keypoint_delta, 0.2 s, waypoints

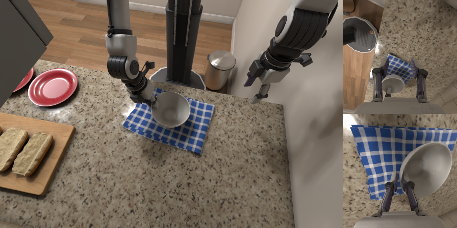R -63 565 329, 29 96 0, 91 -28 -31, 12. L 262 440 306, 0 100 0, 13 0 -99, 55. Camera 632, 1 89 45, 100 -1 0

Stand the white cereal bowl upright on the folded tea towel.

R499505500512497496492503503 L500500500501500501500500501
